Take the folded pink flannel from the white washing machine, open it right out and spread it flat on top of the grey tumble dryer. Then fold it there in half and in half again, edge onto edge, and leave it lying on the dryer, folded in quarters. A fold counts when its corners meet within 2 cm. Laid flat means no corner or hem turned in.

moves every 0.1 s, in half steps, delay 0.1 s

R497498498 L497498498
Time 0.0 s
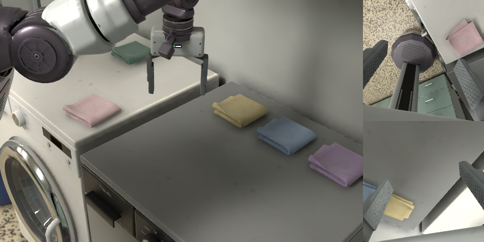C535 R500633477500600500400500503104e527537428 L397616531500600500600500497104e346537501

E500490
E501467
R500498497 E502441
E502428
E501438
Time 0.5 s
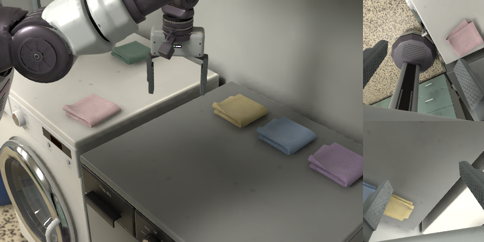C535 R500633477499600500400499503104e527537428 L397616531500600500600500497104e346537501

hold
hold
hold
hold
hold
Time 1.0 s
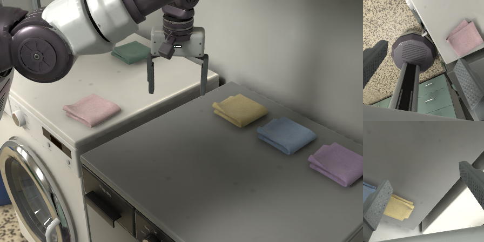C535 R500633477499600500400499503104e527537428 L397616531500600500600500497104e346537501

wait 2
R497494498 L498496496
R497482498e499484504 L498482496e504486501
R497464498e499466504 L498464496e504468501
R500448497e499452502 L497448498e506454499
R498442496e497450500 L497444498e507452498
R498446496e499452502 L497448498e507454498
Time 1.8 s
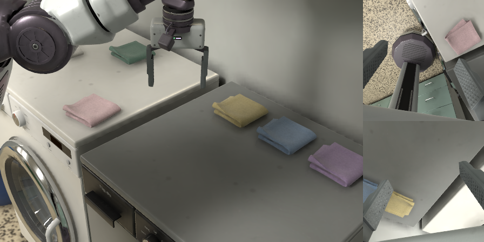C535 R500626477500600500400500503104e526529427 L397608531500600500600500497104e346529500

R497454498e498454506 L500454497e507458500
R498456499e500456507 L498458499e506460502
R498458499e500458507 L498460499e503460502
R497468498e503466510 L497470498e502466504
hold
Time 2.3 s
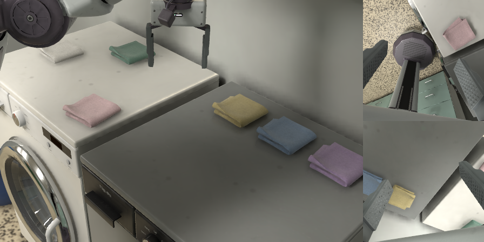C535 R500615477500600500400500503104e526518428 L397597531500600500600500497104e346519500

hold
hold
hold
L498496496
hold
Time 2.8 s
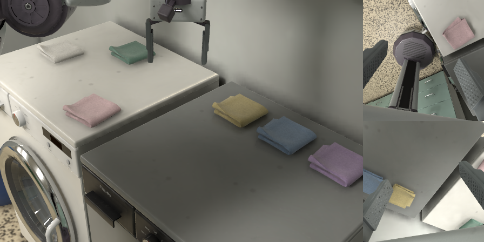C535 R500614477499600500400499503104e527518428 L397596531500600500600500497104e346518501

R498498496
R501500496
R506504495502498501500
R509508494503494502500
R512514491504492505500e514524481
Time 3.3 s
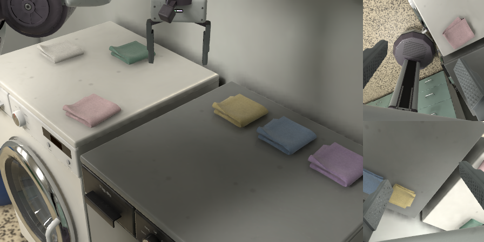C535 R501615476499600500400499502104e528520426 L397596531500600500600500497104e346518501

R513518490505490506500e515528476
R511524488507488508500
R508532489507484508500
R504540491506480509500e521558478
R499546492504476511500e522568484
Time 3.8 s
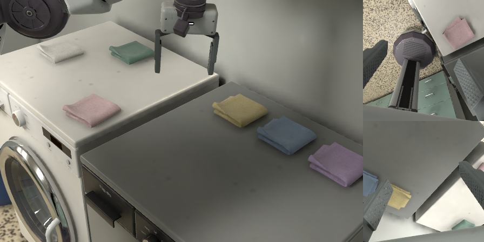C535 R504621474492600505401493491104e532530419 L397596531500600500600500497104e346518501

R491552496506472512500e521578488
R481558499509466512500e519584491
R470562503510460510500e515588503
R461562509508454509500e512588521
R454560516508450509500e507586538
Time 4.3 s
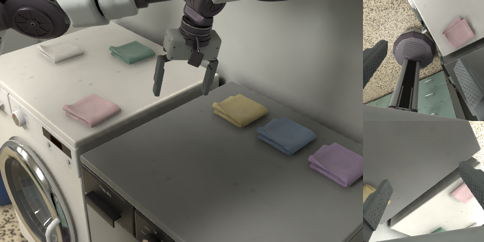C535 R500636475480598507409484462104e537549418 L397596531500600500600500497104e346518501

R447558521510444507500e502582544
R444554526512440504500e498578556
R443550527512438501500e492568564
R445542531511434498500e488550573
R452534532512432494500e483532584
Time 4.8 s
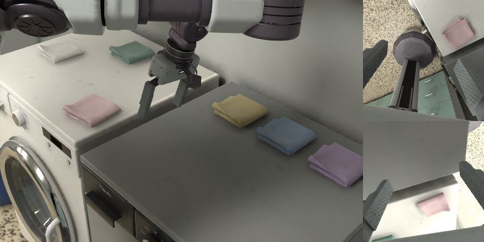C535 R487650481473596503440486421104e536567432 L397596531500600500600500497104e346518501

R459528532512432491500e479520586
R469522532511436488500e477508582
R479516532510438487500e476502577
R487508530509440484500e475494571
R496504529507444483500e474484568
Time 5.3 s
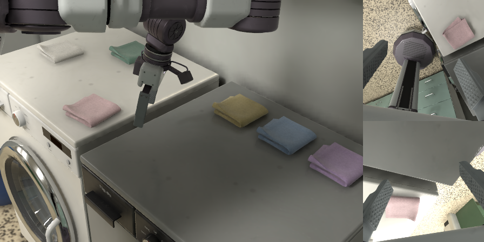C535 R479657490481598498492497400104e530569451 L397596531500600500600500497104e346518501

R501498528507450483500e476476559
R507496528507458483500e478476551
R509492524506464485500e479482542
R511494518503470485500e480486537
R509492514501478488500e483486530
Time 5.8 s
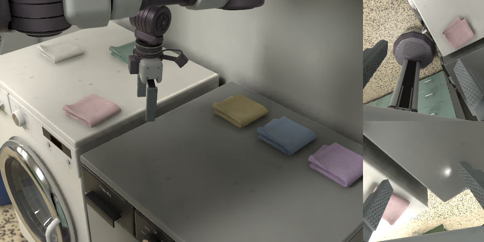C535 R481656497495600499531501405104e525563462 L397596531500600500600500497104e346518501

R506494509502486491500e490484520
R502496504
R500498497501498498500
hold
hold
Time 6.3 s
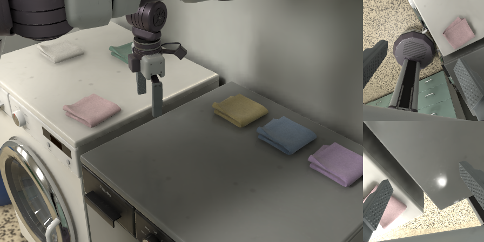C535 R482656499500600500539500408104e524561464 L397596531500600500600500497104e346518500

R498498499
R493498502500498500491 L494500498
R469504525500490500500e473492540 L478500506500496500500e492496497
R441512553500482500482e447492575 L459500515500490500500e480488493
R424516573500476500500e429498592 L445498521500486500500e473482490
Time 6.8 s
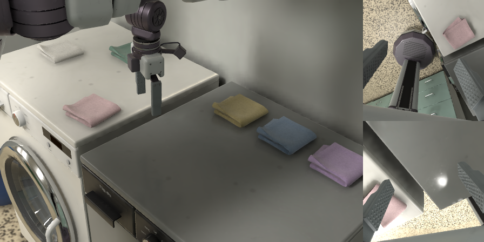C535 R479657502500600500543500410093e519560471 L395596532500600500600500499104e344517500

R419516577500474500487 L442500522500486500500e473484490
R420516575500474500500 L444498518501486498500e473484490
R422516572500474500486 L448498514500488500500e476486489
R423516570502474501500 L447496511500488500500e473492493
R422516572502474501485 L444498511500486500500e472500497
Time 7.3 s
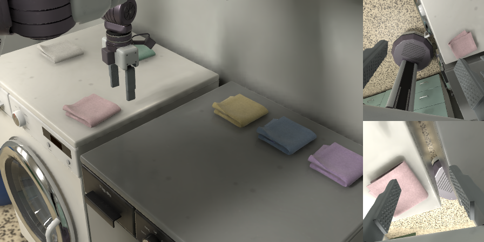C535 R460661522500600499562499422067e500562491 L382596537500600500599500511104e336513497

R422516575503474500500 L443498513500486500500
R420516575503474500486 L440500513500486500500
R420516575503474500500 L443500510500488500500
R424514569500476500500 L445500507500488500500
R450508545500484500500 L463498503500492500500
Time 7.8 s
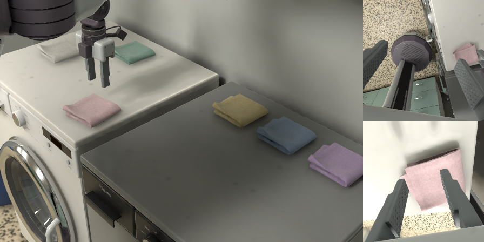C535 R440666541500600499578500438047e475566503 L368596541500600500598500522104e327514496

R480502517
hold
R505498496 L506496495502500501500
hold
L500500497
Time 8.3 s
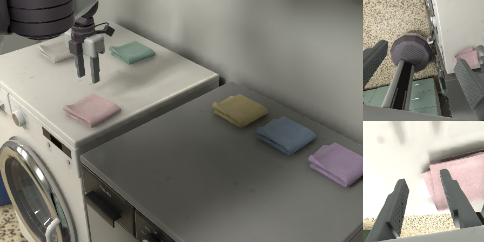C535 R436667545500600499581500442047e470567504 L365596541500600500597500525104e325514496

hold
hold
hold
R500496493 L499496494
hold
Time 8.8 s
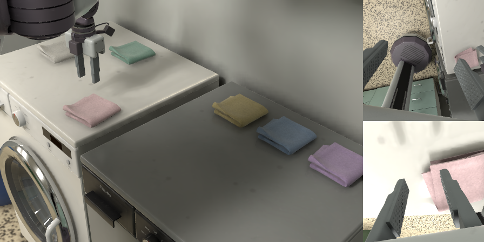C535 R436667545500600499581500441047e471566504 L365596542500600500597500525104e325514495

L499498494
hold
hold
hold
R486518472501498498500
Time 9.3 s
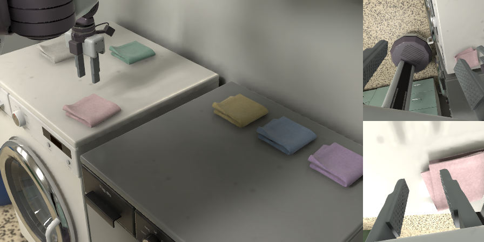C535 R436667545500600499581500441047e471566504 L364596541500600500597500525104e325514495

R471536449
R461550431500496500500
R464546438502496501500
R478530456
R491510481
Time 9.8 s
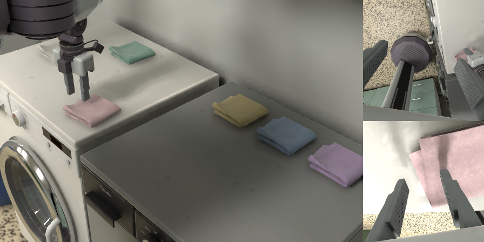C535 R429677532500600500583500444047e471574503 L364596541500600500597500525104e325514495

hold
hold
R500498497
hold
R501502496500502500500
R504506495500504500500
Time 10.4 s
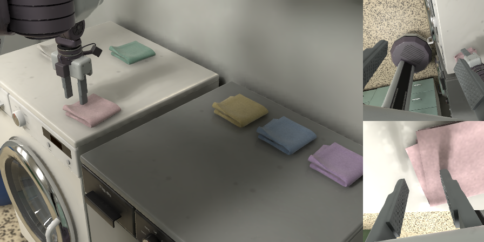C535 R428677532500600500582500443047e471574503 L364596541500600500597500525104e325514495

R504510495500504500500
R504510498500504500500 L500498497
R502510497
R501508496
R500508497
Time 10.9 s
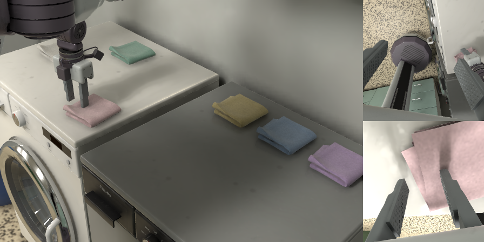C535 R429680532500600500581500441047e472576503 L364596541500600500597500525104e325514495

R500508497
R500510497
R500510497
R500498497
hold
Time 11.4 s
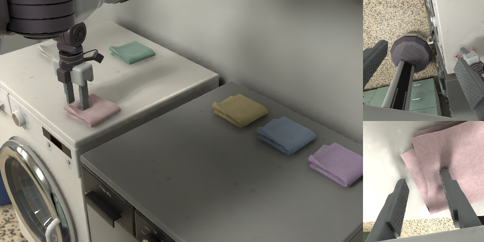C535 R429681532500600500581500441047e471577503 L364596541500600500597500525104e325514495

hold
hold
hold
hold
R501500496500500500490
R505504494
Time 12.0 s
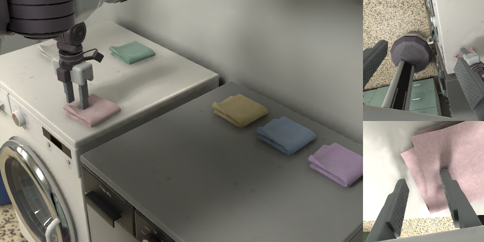C535 R429681532500600500581500441045e471577503 L364596541500600500597500525104e325514495

R509506492500500500482
R512506491
R509504492
R508504493
R504502495
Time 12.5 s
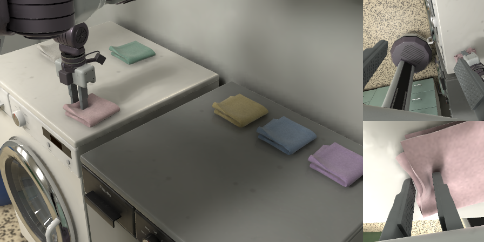C535 R431682530500600500581500441026e473577502 L364596541500600500597500525104e325514495

hold
hold
R504494495499500502497
R505486494
hold
R502494497502500501500
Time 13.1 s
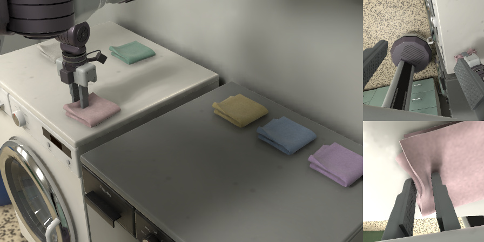C535 R432680530500600499581500441023e474576502 L364596541500600500597500525104e325514495

hold
hold
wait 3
R504498495500500500490
R506498492500502497490
R509500492500502497490
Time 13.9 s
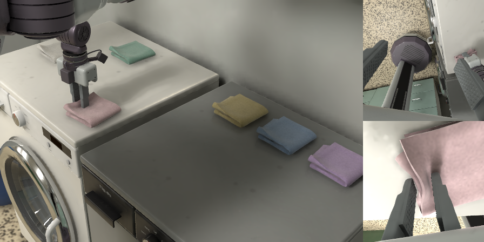C535 R432680529499600500581500441020e475576501 L364596541500600500597500525104e325514495

R508502493500500500492
R506502495
R504496495500500500497
R505478494
R506460492
